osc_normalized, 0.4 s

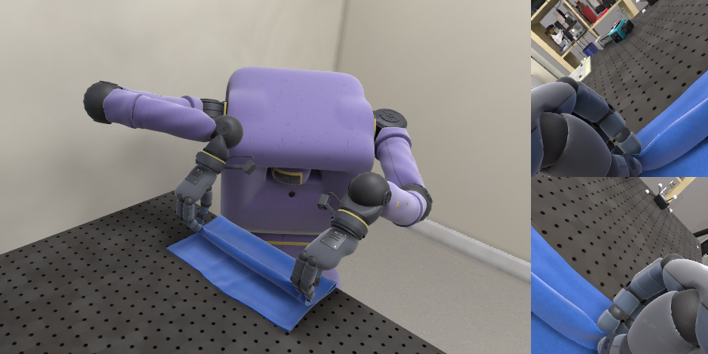R 581 -253 771, 0 0 -100, 73 -69 0, 0, tips 16 27 106, 26 42 106, 7 42 106. L 778 -42 774, 14 -15 -98, -71 67 -21, 0, tips 17 -29 106, 26 -43 106, 7 -43 106. Camera 1364 -185 1277, -89 8 -44, 5 100 8

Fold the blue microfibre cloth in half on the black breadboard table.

[0.048, -0.044, -0.061, 0.000, 0.000, 0.000, 1.00, -0.003, -0.022, 0.008, 0.000, 0.025, 0.009, 0.000, 0.024, 0.007, 0.019, -0.006, -0.064, 0.000, 0.000, 0.000, 1.00, -0.004, 0.022, 0.010, 0.000, -0.026, 0.007, 0.000, -0.019, 0.004]
